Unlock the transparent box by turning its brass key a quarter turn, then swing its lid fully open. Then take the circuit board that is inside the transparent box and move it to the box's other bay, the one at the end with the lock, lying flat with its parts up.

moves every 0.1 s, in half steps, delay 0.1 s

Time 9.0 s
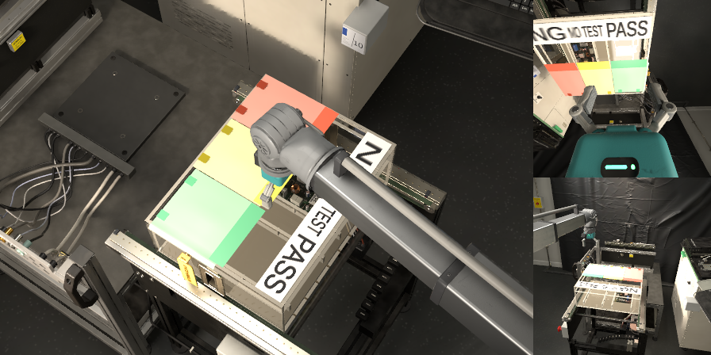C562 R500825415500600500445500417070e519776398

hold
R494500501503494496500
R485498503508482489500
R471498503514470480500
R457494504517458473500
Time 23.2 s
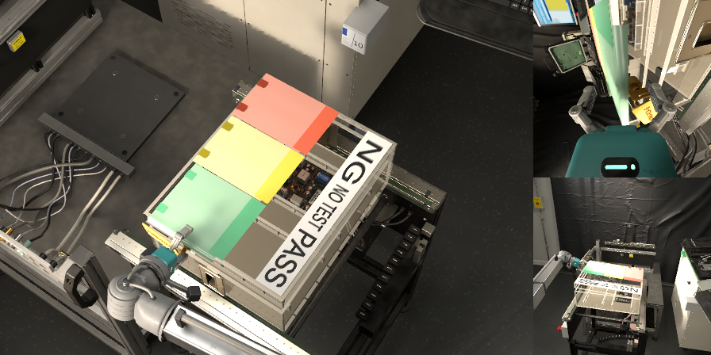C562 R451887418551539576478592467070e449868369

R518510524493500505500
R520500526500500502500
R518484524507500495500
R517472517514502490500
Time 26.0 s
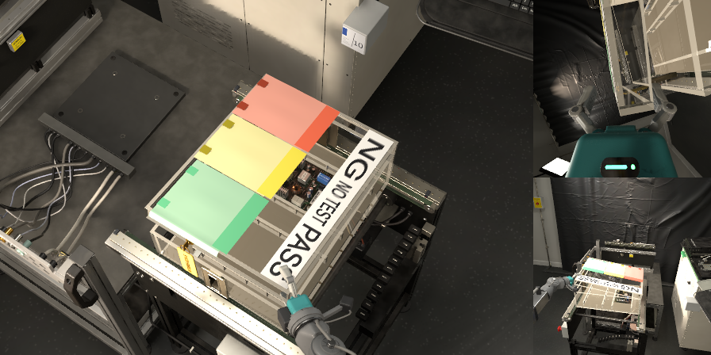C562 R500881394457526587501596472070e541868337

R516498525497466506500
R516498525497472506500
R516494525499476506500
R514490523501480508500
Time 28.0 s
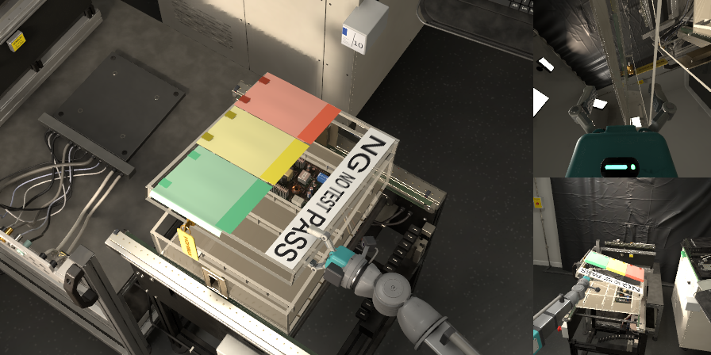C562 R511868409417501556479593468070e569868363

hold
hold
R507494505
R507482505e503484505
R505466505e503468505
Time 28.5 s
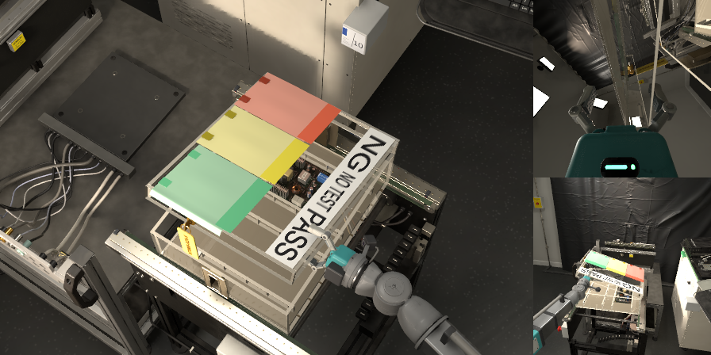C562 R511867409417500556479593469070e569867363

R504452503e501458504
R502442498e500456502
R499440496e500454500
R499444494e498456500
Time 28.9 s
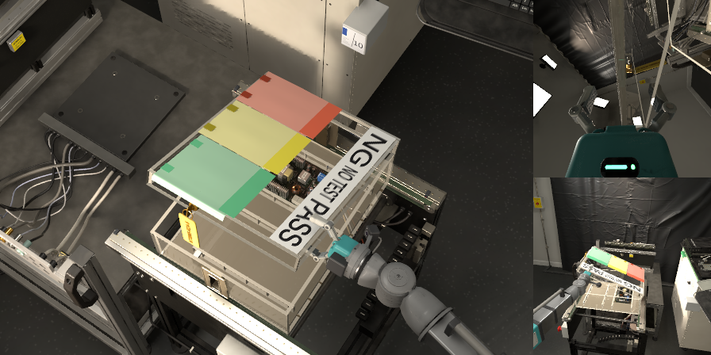C562 R512858410417498556478593470070e570859364

R501448496e498456500
R499448494e500456498
R499448494e498456498
R501452494e500456498
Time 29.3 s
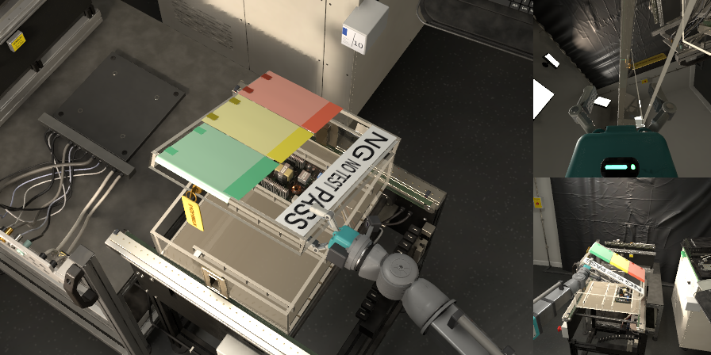C562 R512847410417498556478593471070e569849364

R501460494e500456498
R503474494e500470498
hold
hold
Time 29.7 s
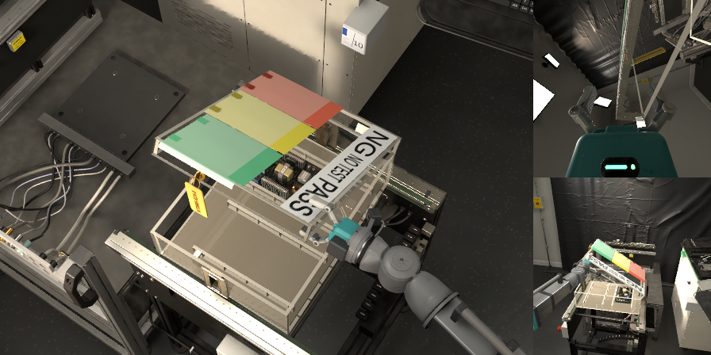C562 R511840410417500556479593470070e569840364

hold
R504500499
hold
hold
R520500514496498501500
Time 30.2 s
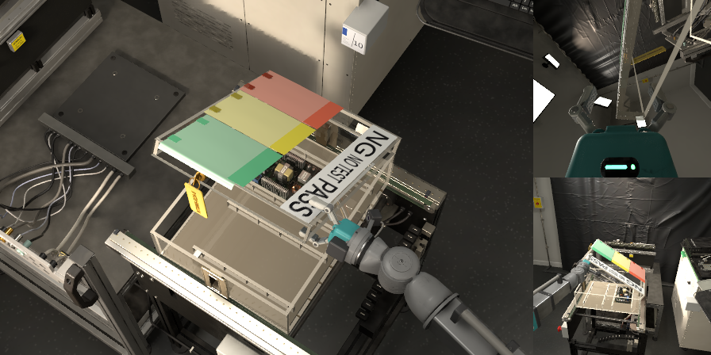C562 R511840410417500556479593469070e569840364

R535500533491496504500
R551500562486498508500
R565502587482502511500
R567502598477502512500
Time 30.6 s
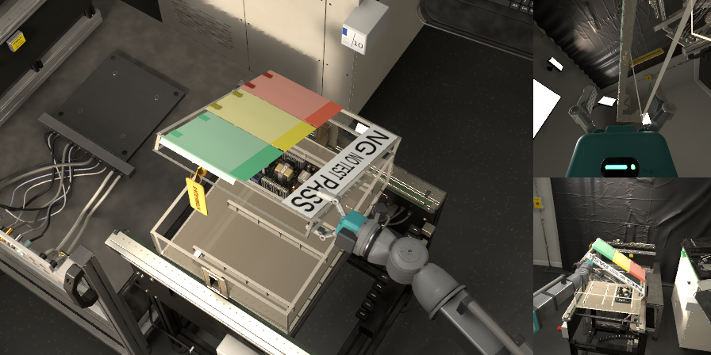C562 R518840417416499554474588461070e576840373

R567502598477502514500
R565502598475502516500
R563502597472500517500
R562500595472500517500
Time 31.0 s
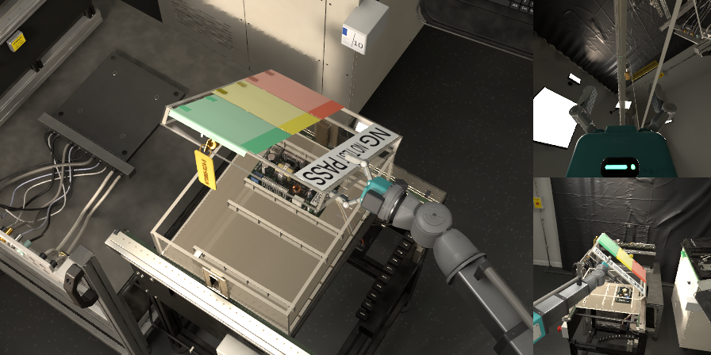C562 R528840433416500554465577447070e583840386

R564502595475504516492
R562502591473504515500
R561502589472502517485
R563502589472504517500
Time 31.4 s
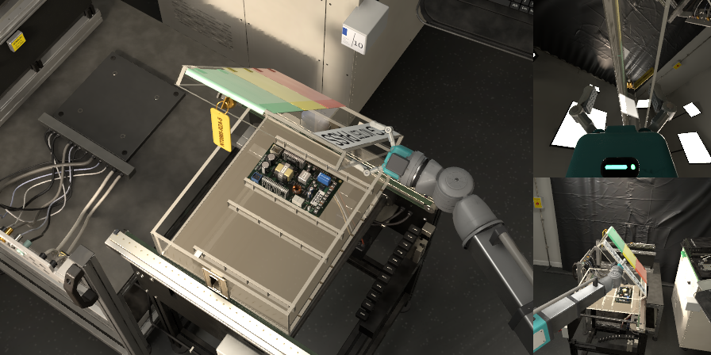C562 R539840450415500553457558431069e592840402

R558500584472502519484
R552500579470500519500
R551502579470500519500
R548500572470502519500
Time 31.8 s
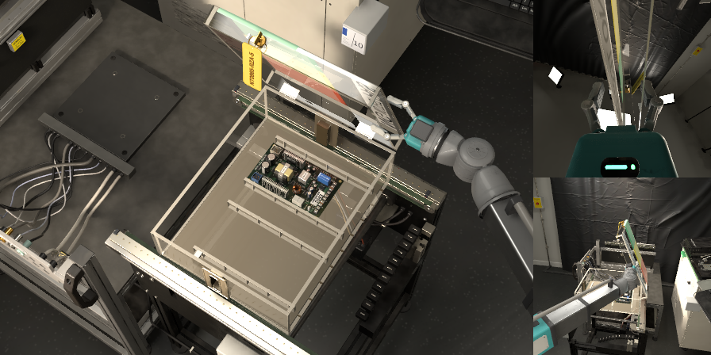C562 R552840468416500554449532420051e603840420

R546500570470502519500
R544500567470502519500
R544500567470500519500
R544500567472500519500
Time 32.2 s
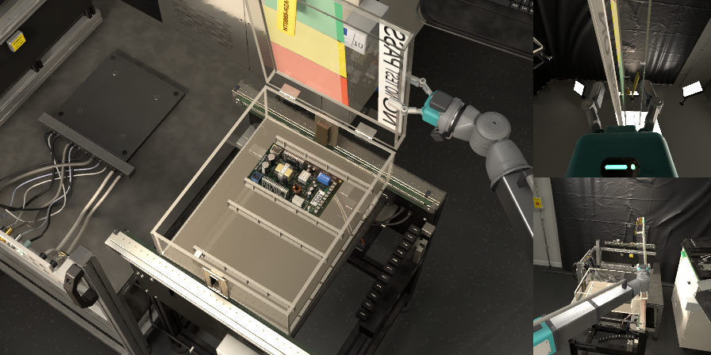C562 R560840480416500554446509416050e609840430

R541500565472500517505
R536500556475500516500
R530500546479500514508
R522496533484500511500
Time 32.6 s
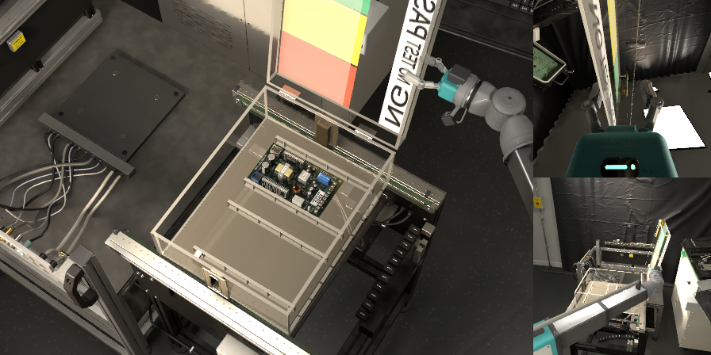C562 R569841494416500554446485417054e616840443

R517496519491500506500
R510500512495502503500
hold
hold
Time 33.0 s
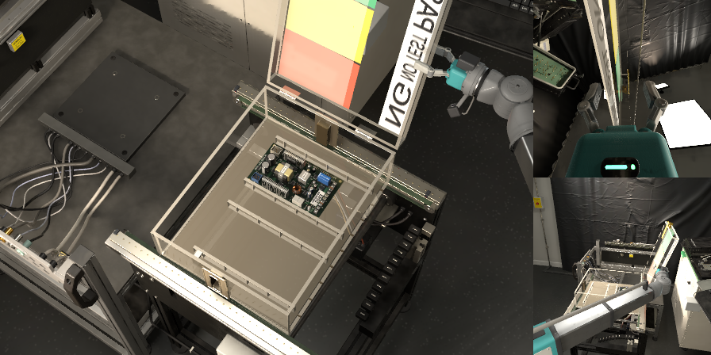C562 R573841500416500554447474419058e619840448

R500498498500500500500
R502500498500500500508
R521500486
R539504467501500496500
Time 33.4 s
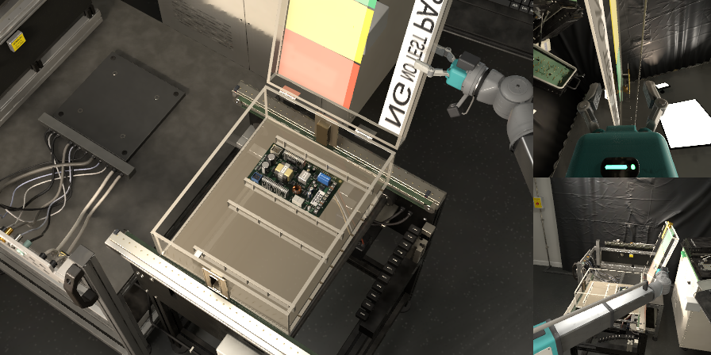C562 R573841499416500555447474419059e621840447

R534518437505498483500
R510536412510496467500
R472552411515490454500
R439562426518484446500
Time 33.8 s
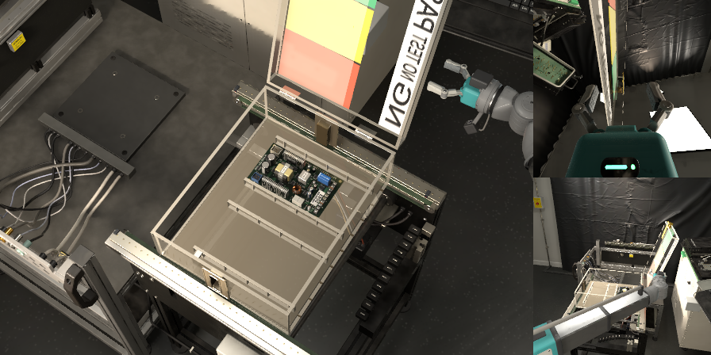C562 R578845487416508554446484417066e625840436

R420568447519478440500
R415568456519476440480
R417566466519472442500
R419566475519470442500
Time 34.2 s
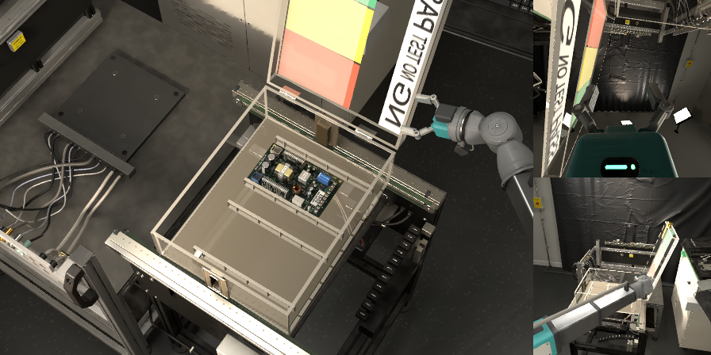C562 R563858474418536545459517411065e610840428

R420564483517468442500
R423562488515468442500
R426558494515468444500
R427552499515468444500
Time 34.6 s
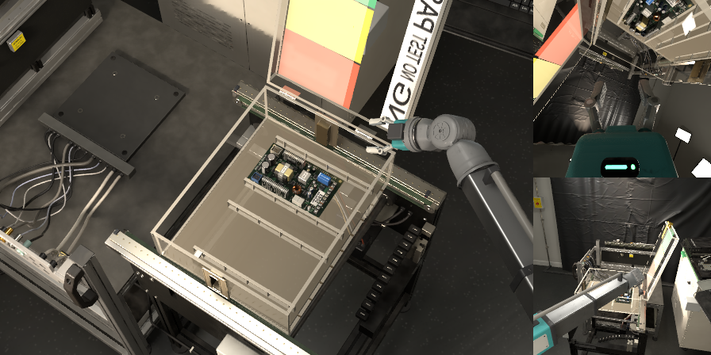C562 R545872470431564533493540409046e589840430

R428548505513468443500
R429544509511468443500
R430536514511468443500
R434528518508470445500
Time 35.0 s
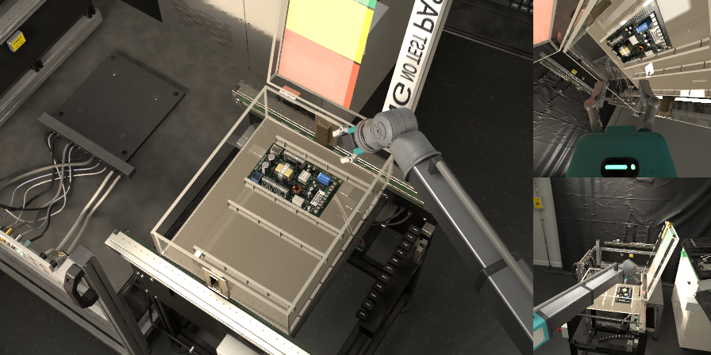C562 R529882471456586527533543416046e564840435

R435520521508472447500
R435514522508472447500
R433506522506474446500
R434500524506476448500
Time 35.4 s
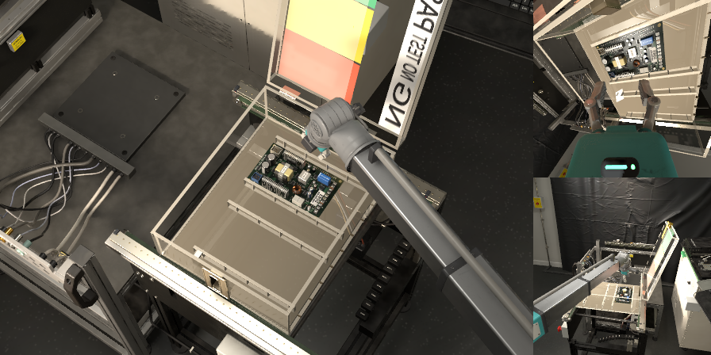C562 R515887475487596526566528430046e536840441

R445494522506480456500
R456490516504484466500
R472490509502486476500
R485494505503490484500
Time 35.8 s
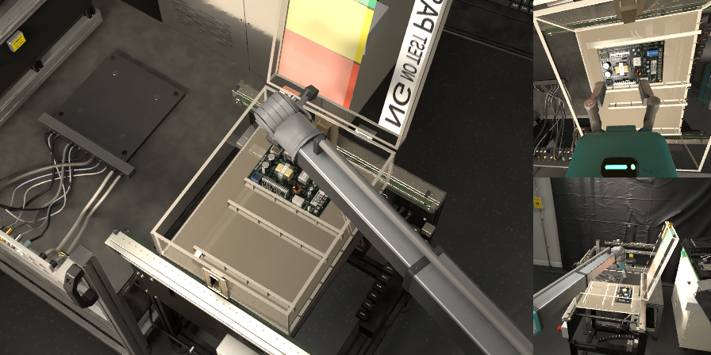C562 R503887479515594530581506442046e512840445

R495496503501494492500
hold
hold
hold
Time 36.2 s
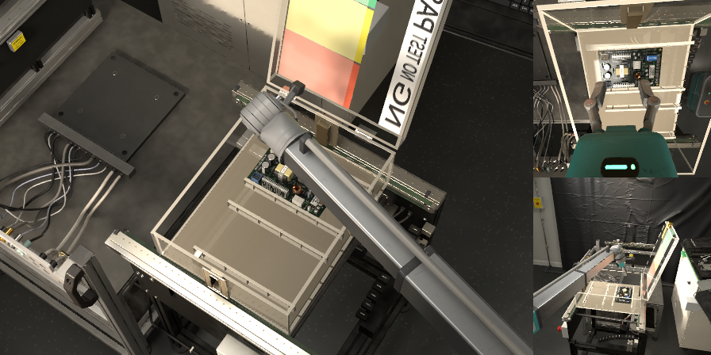C562 R501886480520593532584500447046e507840446

R500502500
R500512500e498514500
R500526500e498528500
R498540500e500538500
R500552500e500544502
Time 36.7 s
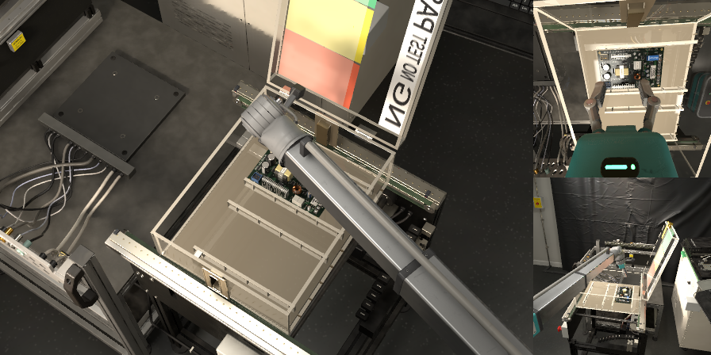C562 R501890480520593532584500446046e507843446

R500556500e501546504
R500556500e502544502
R500556500e500544502
R500556498e502544500
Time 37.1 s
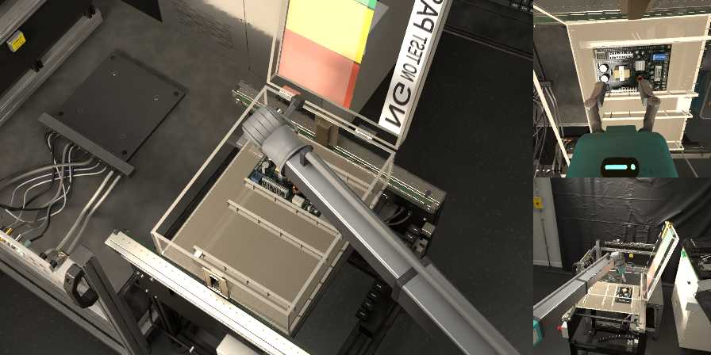C562 R500900480519593530584500446046e508853446

R502552500e500544500
R500554500e500544500
R500554500e500544500
R500554500e500544500
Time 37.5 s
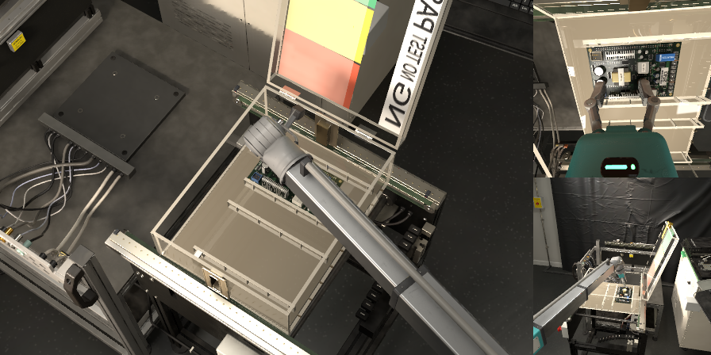C562 R500910480519593530584500446046e508863446

R500550500e500544498
R500542500e497544495
R500526498e499528496
hold
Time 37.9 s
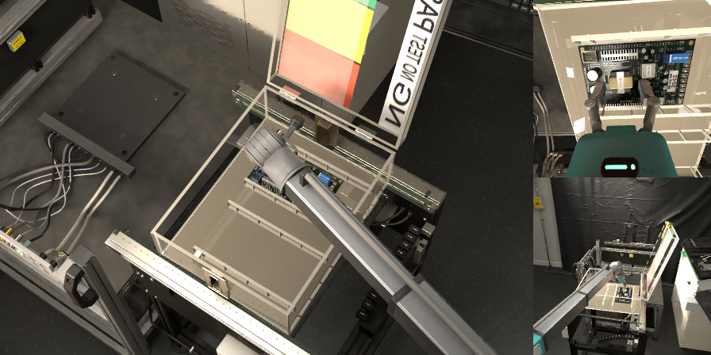C562 R500919480520593531584500446046e507873446

hold
R500498500
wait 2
R498500500
R494500501
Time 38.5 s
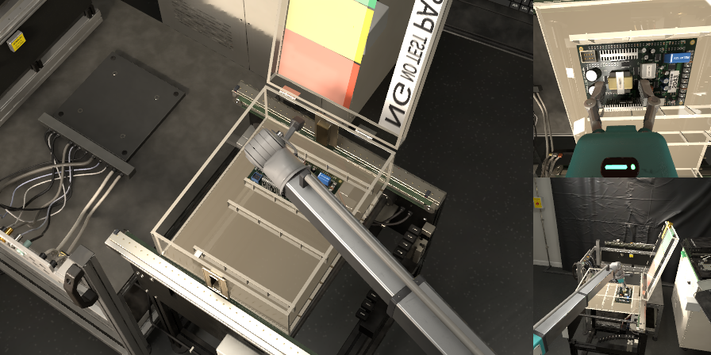C562 R500920480520593532584500446046e507874446

R494500501500502500500
R498500500
hold
hold
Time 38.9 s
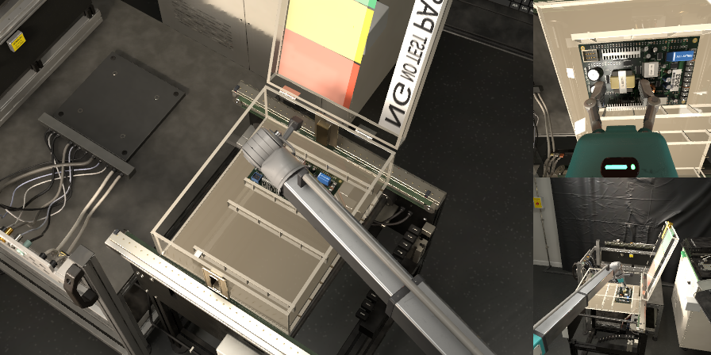C562 R500920480520593531584500446046e506874446

hold
R500510500e500512498
R500526500e500526498
R500538500e500538498
R500536500e500536498
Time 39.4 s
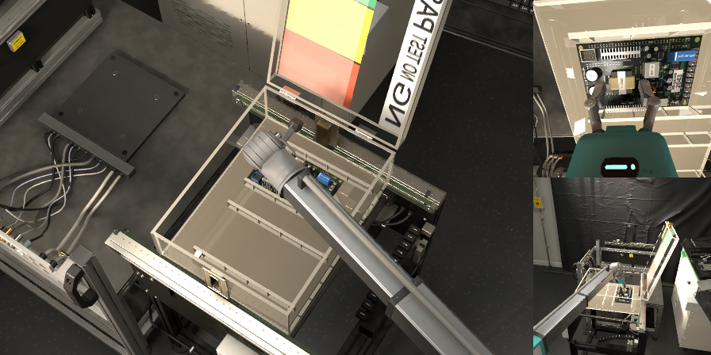C562 R500922480520593531584500446046e506877446

R500522500e500524498
hold
hold
hold
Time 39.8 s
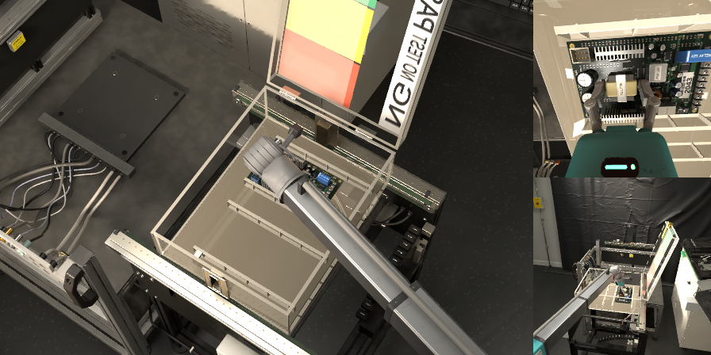C562 R500927480520593531584500446046e506882446

hold
R502498500500500500490
R502498500500500500490
R500500500500500500460
R500500498500500500460
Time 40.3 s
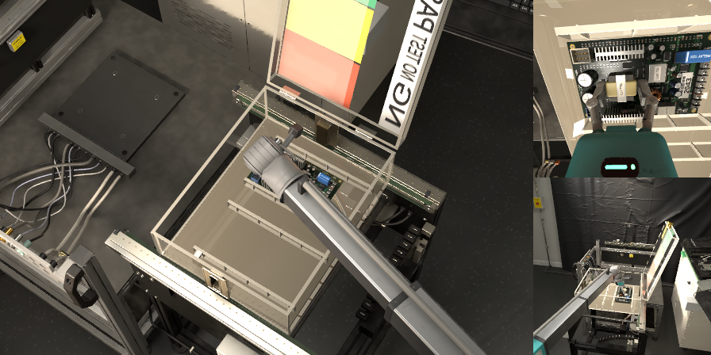C562 R500927480520593531584500446040e507882446

hold
hold
hold
hold
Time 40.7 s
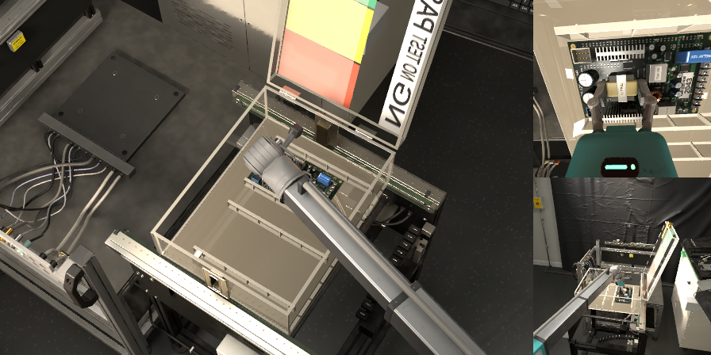C562 R500927480520593531584500446039e507882446

R500494500
R500482500e500482500
R500464500e500468500
R500454500e500458500
R500454500e500458500
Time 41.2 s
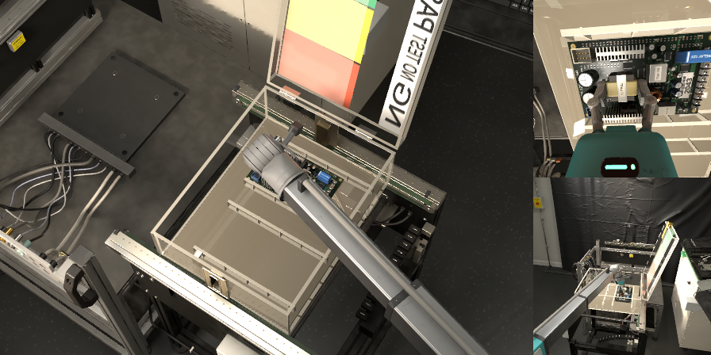C562 R500924480520593531584500446039e507878446

R500468498e500470500
hold
R500498500
hold
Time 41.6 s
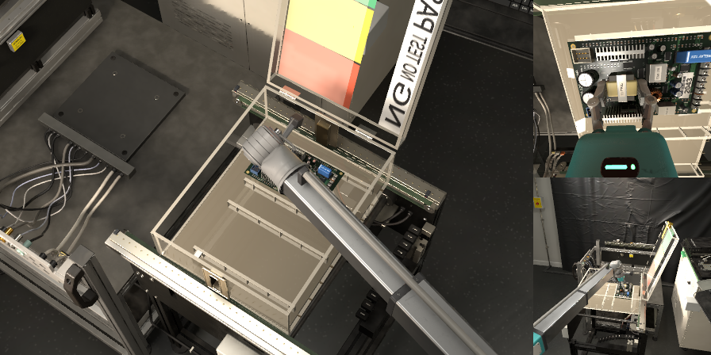C562 R500917480520593531584500446039e507872446

hold
R493498484
R484498465
R474498440
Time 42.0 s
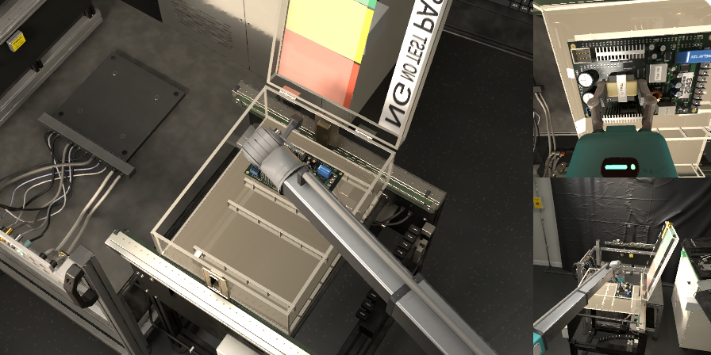C562 R499917479520593531584500446039e506872445

R469498427
R464498420
R462498418
R464498418
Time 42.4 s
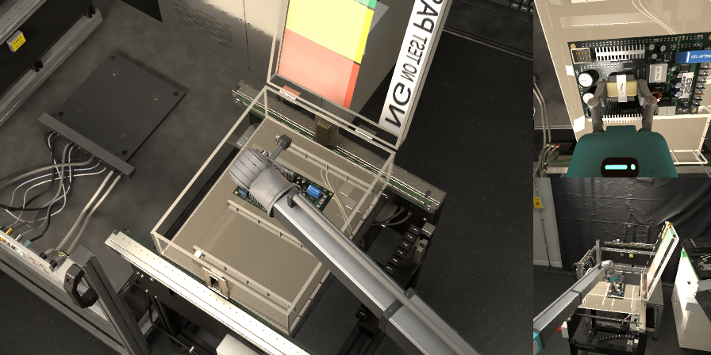C562 R492917465520593532584500446039e500872431

R462498418
R462498418
R464500420
R470500433
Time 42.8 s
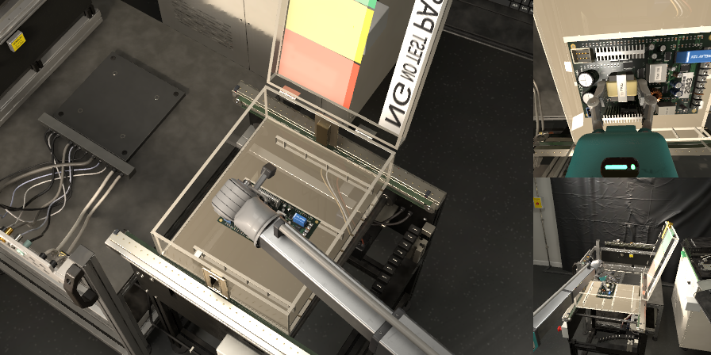C562 R484917447521593532584500446039e493872414

R477500449
R483498462
R488498475
R494498487
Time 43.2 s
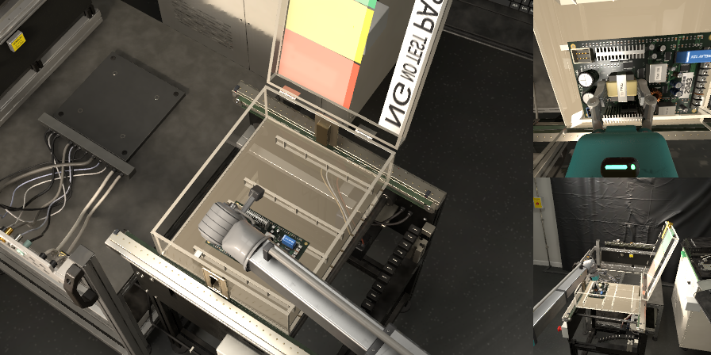C562 R478917434520593532584500446039e488872403

R499500496
hold
hold
hold
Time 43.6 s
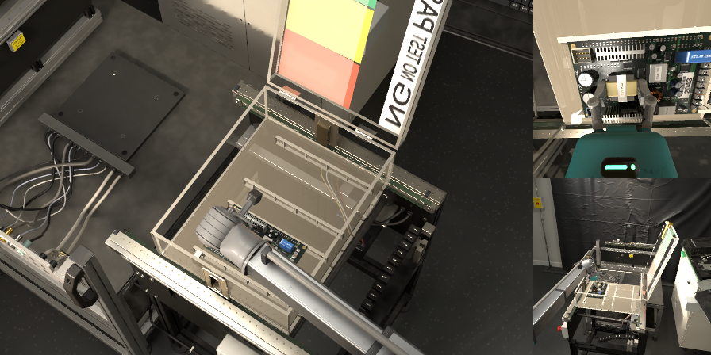C562 R478917433520593531584500446039e488872402

hold
R500510500e500512498
R500526500e500528498
R500540500e500540500
R500544498e502544500
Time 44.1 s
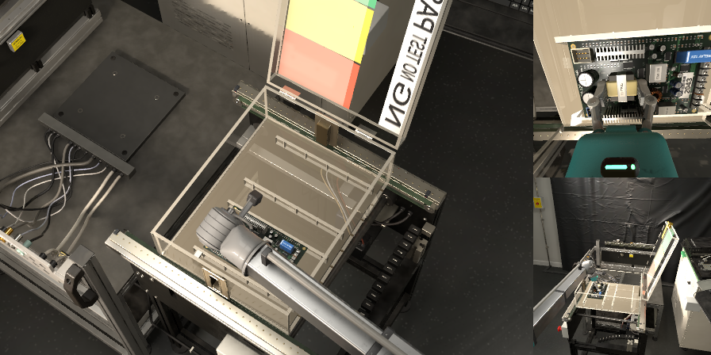C562 R478920433520593531584500446039e488874402

R502538498e500540498
R500522500e500524500
hold
R500500500
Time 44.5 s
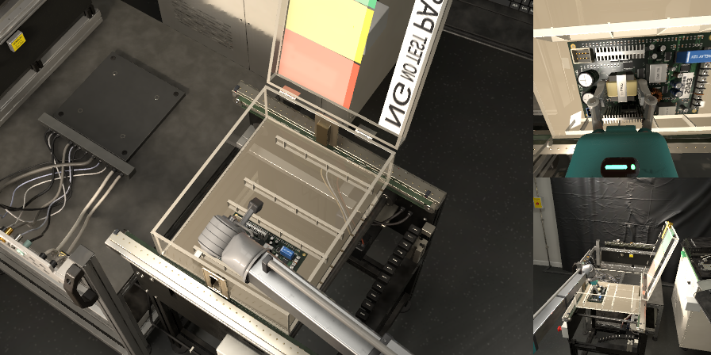C562 R478927433520593532584500446040e488882402

hold
hold
R500502500500500500515
R500502500500500500504
hold
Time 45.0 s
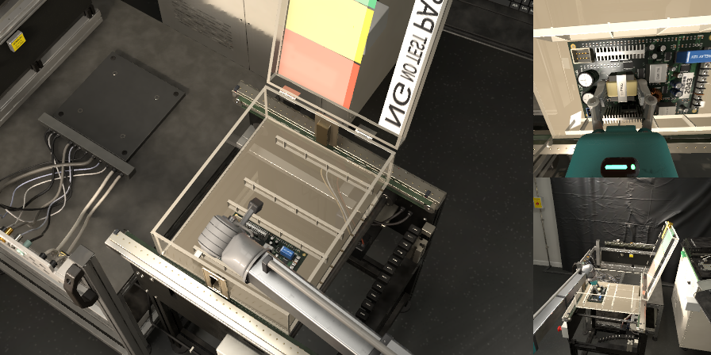C562 R478927433521593532584500446040e488882402

hold
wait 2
R500498500
R500492500e500492500
R500480500e500480500
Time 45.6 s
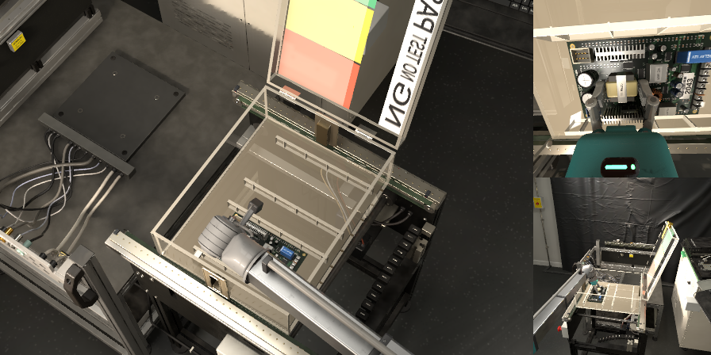C562 R478928433521593532584500446044e488882402

R500466500e500468500
R500456500e500460498
R500446500e498456498
R500440500e499456496
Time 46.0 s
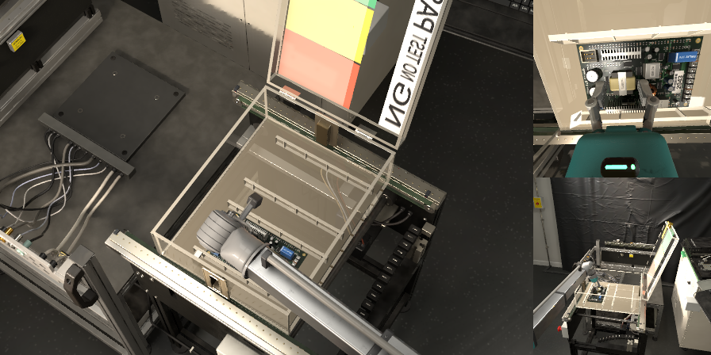C562 R478920433521593532584500446044e488876402

R500442500e499456496
R500446500e500456498
R502444500e500456498
R502444500e502456498
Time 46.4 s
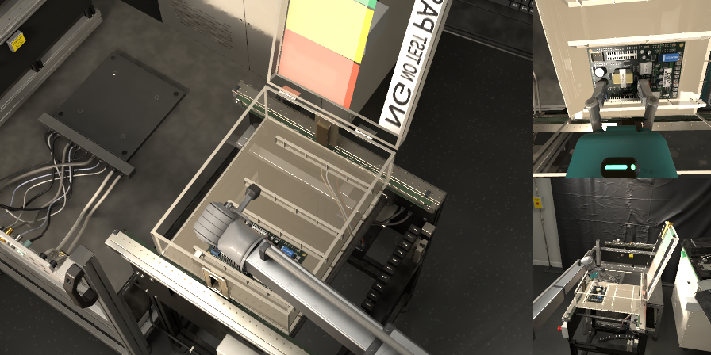C562 R478910433521592533584500446044e487866402

R500444500e500456498
R500444500e500456498
R500444498e500456498
R500444498e500456498
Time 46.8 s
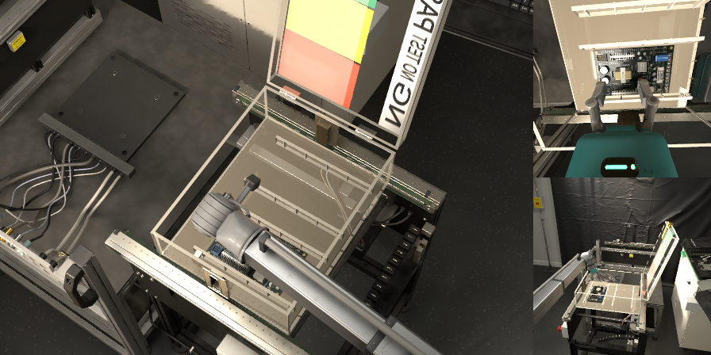C562 R478898433521592533584500446044e488854402

R500446500e500456500
R500448500e502456502
R500454500e502456502
R500464500e504462503
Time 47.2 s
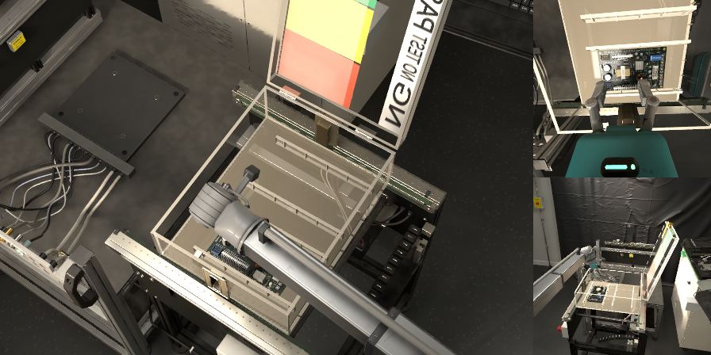C562 R478890433521592532584500446044e488846402

R502480500e502480502
hold
hold
hold
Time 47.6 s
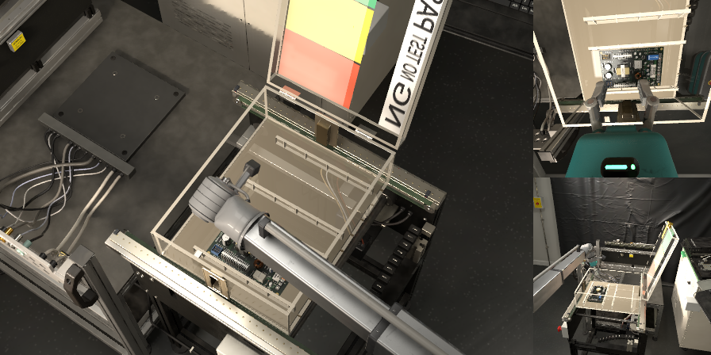C562 R478886433520593532584500446044e488841402

hold
hold
hold
hold
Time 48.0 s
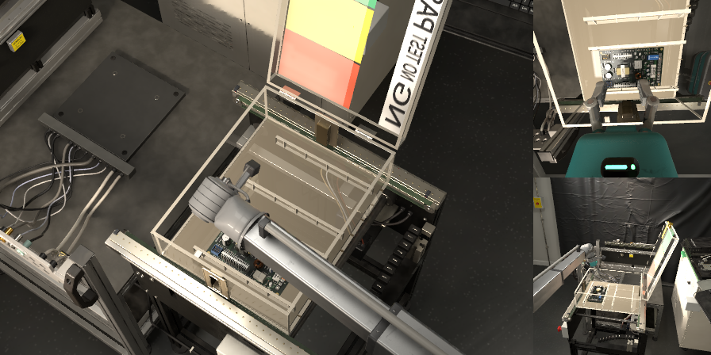C562 R478886433521593532584500446044e488841402

hold
hold
hold
hold
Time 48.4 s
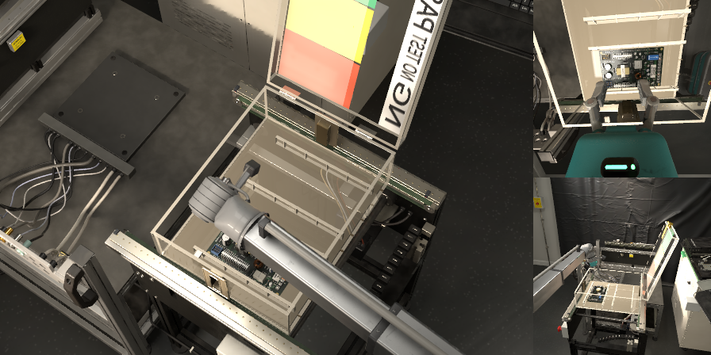C562 R478886433521593532584500446044e488841402

done
